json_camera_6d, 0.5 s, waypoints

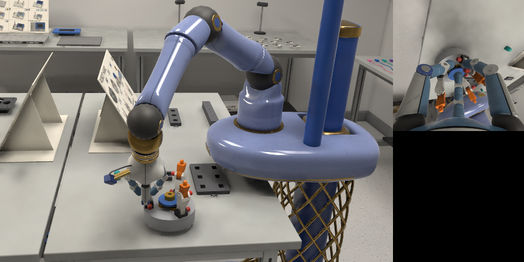R -124 155 1134, -7 69 72, -6 -72 69, 20, tips 0 -18 147, 16 9 147, -16 9 146. Base. Camera 1526, 4 -92 -39
{"arm": {"position": [-0.124, 0.155, 1.134], "rotation": [-0.996, -0.009, -0.089, -0.056, -0.721, 0.691], "gripper": 0.020, "thumb": [0.000, -0.018, 0.147], "index": [0.016, 0.009, 0.147], "middle": [-0.016, 0.009, 0.146]}, "base": [0.000, 0.000, 0.000]}

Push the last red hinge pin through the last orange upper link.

{"arm": {"position": [-0.138, 0.156, 1.133], "rotation": [-0.996, -0.010, -0.088, -0.054, -0.720, 0.692], "gripper": 0.020, "thumb": [0.000, -0.017, 0.146], "index": [0.016, 0.009, 0.147], "middle": [-0.015, 0.009, 0.146]}, "base": [0.000, 0.000, 0.000]}
